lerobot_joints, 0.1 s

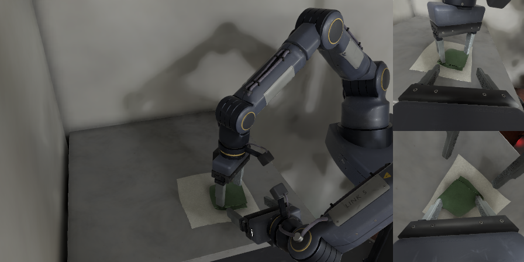R joints -28 61 -13 62 -8 64 -105, 584 -8 907, 1 1 -100, 77 64 1, 81. L joints 7 54 -6 82 -121 -64 47, 564 72 920, 9 -91 -41, -99 -10 0, 90. Torso joints 514. Camera 855 583 1506, -25 -80 -55, -96 29 1
{"right_j1.pos": -27.8, "right_j2.pos": 61.4, "right_j3.pos": -13.4, "right_j4.pos": 61.8, "right_j5.pos": -7.5, "right_j6.pos": 64.2, "right_j7.pos": -105.5, "right_grip.pos": 74, "left_j1.pos": 6.7, "left_j2.pos": 53.8, "left_j3.pos": -5.5, "left_j4.pos": 82.4, "left_j5.pos": -121.1, "left_j6.pos": -64.1, "left_j7.pos": 47.1, "left_grip.pos": 82, "t1.pos": 513.6}

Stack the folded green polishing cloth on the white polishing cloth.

{"right_j1.pos": -28.2, "right_j2.pos": 60.7, "right_j3.pos": -13.3, "right_j4.pos": 60.8, "right_j5.pos": -7.7, "right_j6.pos": 66.5, "right_j7.pos": -105.4, "right_grip.pos": 74, "left_j1.pos": 6.7, "left_j2.pos": 53.7, "left_j3.pos": -5.5, "left_j4.pos": 82.4, "left_j5.pos": -121.1, "left_j6.pos": -64.1, "left_j7.pos": 47.1, "left_grip.pos": 82, "t1.pos": 513.5}
